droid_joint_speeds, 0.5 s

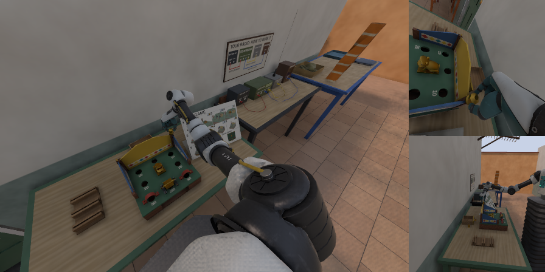R joints 48 22 57 47 -87 -57, 607 -347 223, 0 0 -100, 66 75 0, 12, tips 16 27 125, 16 64 125, 7 45 63, -10 43 56, -22 42 51. Torso joints 440. Base. Head -46 46. Camera 49 -63 784, 48 -50 -72, -72 -70 0

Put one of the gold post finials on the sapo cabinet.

[0.02, -0.01, -0.02, -0.03, 0.00, -0.01, 1.00, 0.000, 0.000, 0.000, 0.000, 0.000, 0.000, 0.000, 0.000, 0.000, 0.000, 0.000, 0.000, 0.000, 0.000, 0.000, 0.000, 0.000, 0.000, 0.000, 0.00, 0.00]
